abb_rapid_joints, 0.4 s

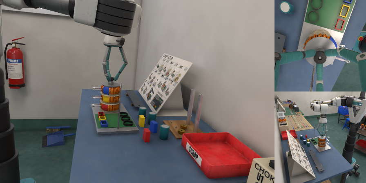R joints 78 42 -76 105 -98 97 88, 471 -117 167, 0 0 -100, -89 46 0, 21, tips 0 -17 198, 14 8 198, -16 7 199. Torso joints 411. Base. Camera 97 -971 373, 50 82 -27, 86 -50 9
MoveAbsJ [77.7,42.4,-75.9,104.9,-98.5,97.3,88.3], vmax, fine, tool0;
g_MoveTo 20.8;
Set_thumb [0.0,-16.7,198.5];
Set_index [13.9,8.1,198.2];
Set_middle [-15.9,7.5,198.7];
Set_torso [411.1];
Set_base [0.0,0.0,0.0];

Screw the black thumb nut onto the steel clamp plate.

MoveAbsJ [75.5,42.0,-73.0,105.0,-99.7,99.2,146.5], vmax, fine, tool0;
g_MoveTo 5.7;
Set_thumb [0.0,-1.9,194.3];
Set_index [-6.7,0.8,191.1];
Set_middle [6.0,-5.3,189.7];
Set_base [0.0,0.1,0.0];
